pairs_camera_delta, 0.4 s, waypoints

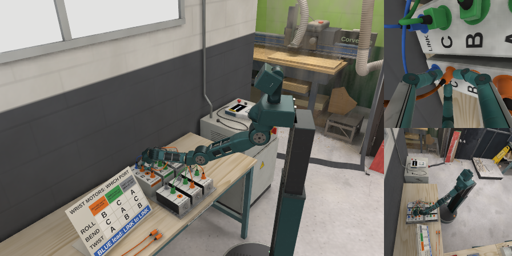R -310 245 1876, -43 63 65, 12 75 -65, 25, tips 0 -21 152, 17 10 152, -18 11 152. Base. Camera 1252, -2 -88 -48

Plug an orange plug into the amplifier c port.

position x=+2 y=+0 z=-1 rotation rx=-0.1 ry=+0.1 rz=-0.2 grip=+6 thumb thumb_x=+0 thumb_y=-4 thumb_z=+0 index index_x=+2 index_y=+1 index_z=+0 middle middle_x=-1 middle_y=+1 middle_z=+0 | base forward=+0 left=+0 turn_left=+0.0
